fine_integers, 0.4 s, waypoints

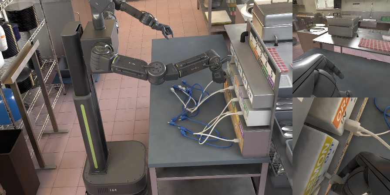R 725 -156 193, 42 77 -49, -1 -53 -84, 4, tips 15 27 105, 13 50 106, 6 38 53, -8 36 47, -18 35 43. L 446 355 228, 42 -50 -76, -77 -64 0, 17, tips 13 -19 104, 13 -60 105, 5 -37 62, -8 -34 56, -18 -33 50. Base. Camera 412 -1790 1178, -7 83 -55, 100 2 -9
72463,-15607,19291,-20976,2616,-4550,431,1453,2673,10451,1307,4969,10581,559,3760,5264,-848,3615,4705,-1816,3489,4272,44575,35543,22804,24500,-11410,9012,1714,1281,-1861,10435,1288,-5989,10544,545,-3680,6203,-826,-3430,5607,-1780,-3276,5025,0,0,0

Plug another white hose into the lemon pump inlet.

72468,-15605,19303,-20976,2621,-4543,0,1789,5489,9233,1914,2078,9091,557,3764,5260,-895,3569,4660,-1783,3487,4267,44587,35551,22795,24498,-11409,9014,1712,1266,-1883,10433,1267,-5899,10541,526,-3685,6193,-828,-3424,5620,-1766,-3279,5101,-1,7,-1
